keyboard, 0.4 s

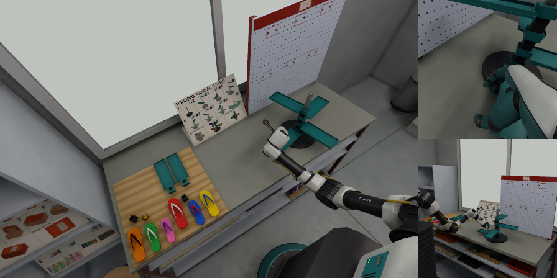R 252 949 709, -29 89 35, 78 1 63, 54, tips 15 12 124, 24 81 126, 6 82 126, -10 41 66, -22 39 60. Base. Camera 1025, -10 79 60, 99 12 0

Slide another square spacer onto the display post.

> d1 B 2 3 0.5
